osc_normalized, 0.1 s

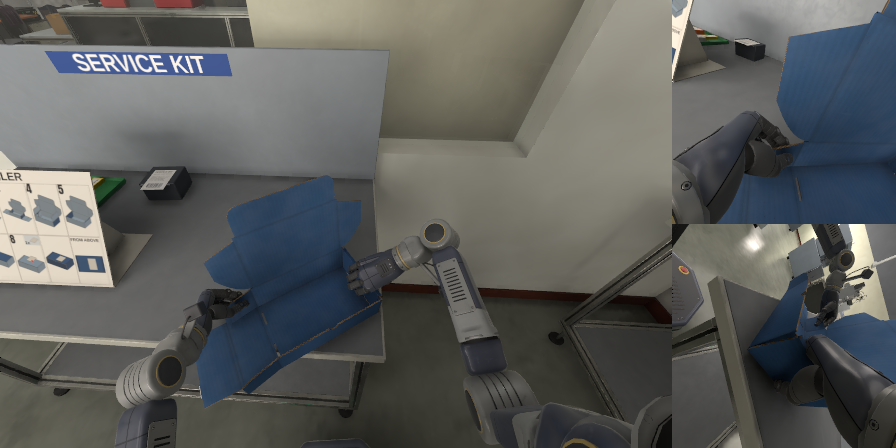R 485 -89 874, 34 29 -90, -50 86 10, 6, tips 14 37 124, 20 59 125, 3 59 125, -13 59 122, -28 60 110. L 439 201 903, 46 -61 -64, -80 -60 1, 0, tips 14 -41 124, 20 -53 125, 5 -53 124, -12 -53 121, -28 -51 109. Base. Camera 113 -4 1475, 71 -3 -71, -5 -100 0

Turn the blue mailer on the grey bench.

[-0.014, 0.002, 0.082, -0.001, 0.025, -0.043, 0.84, -0.001, -0.009, -0.004, 0.000, 0.007, -0.003, -0.001, 0.012, -0.003, -0.001, 0.011, 0.003, -0.001, 0.007, 0.002, 0.000, 0.000, 0.000, 0.000, 0.000, 0.000, 1.00, 0.000, 0.000, 0.000, 0.000, 0.000, 0.000, 0.000, 0.000, 0.000, 0.000, 0.000, 0.000, 0.000, 0.000, 0.000, 0.000, 0.000, 0.000]
